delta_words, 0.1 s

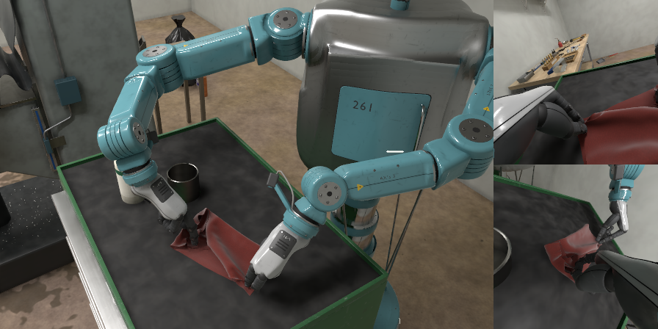R -164 662 648, -18 98 11, 83 21 -51, 0, tips 33 78 94, 28 110 121, 6 40 64. L 12 671 526, -31 94 15, 46 1 89, 0, tips 17 -39 126, 19 -52 126, 7 -45 63. Camera 687, 0 61 80, 100 0 0

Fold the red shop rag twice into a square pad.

R left 7 near 1 tipaway 1 tipleft 1t500500501i500498501m500500500 L down 2 tipaway 0t499485495i501514495m500500500
